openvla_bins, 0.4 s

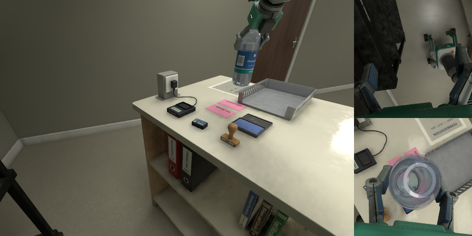R 250 -254 570, -2 37 93, 100 -1 3, 67. L -485 -39 303, 0 87 50, 94 -18 31, 116. Base. Head -21 30. Camera 358, 0 -86 -50

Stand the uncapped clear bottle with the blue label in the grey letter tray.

194 117 162 128 150 140 133 129 128 128 128 128 128 255 128 128 128 128 128
